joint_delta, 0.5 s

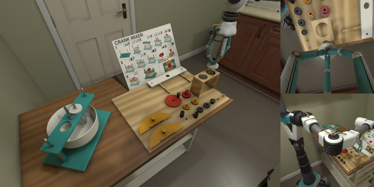R joints 95 123 -97 108 -94 87 -123, 193 -610 189, 1 0 -100, 30 -95 1, 4, tips 0 -7 199, 7 4 199, -8 5 199. Torso joints 490. Base. Camera 216 132 616, 35 -62 -70, -89 -45 -5

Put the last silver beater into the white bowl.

R487445658530562644595497t500512496i486492494m515490493 T501 B500500500
